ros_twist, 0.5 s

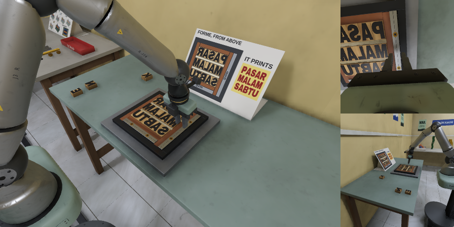R 530 -140 81, 14 0 -99, -1 -100 0, 24. Base. Camera 112 -468 587, 56 51 -66, 67 -74 -1

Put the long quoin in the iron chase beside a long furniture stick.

twist: {linear: {x: -0.024, y: 0.002, z: 0.205}, angular: {x: 0.00, y: 0.00, z: 0.00}}
gripper: {position: 0.046}
cmd_vel: {linear: {x: 0.000, y: 0.000}, angular: {z: 0.000}}
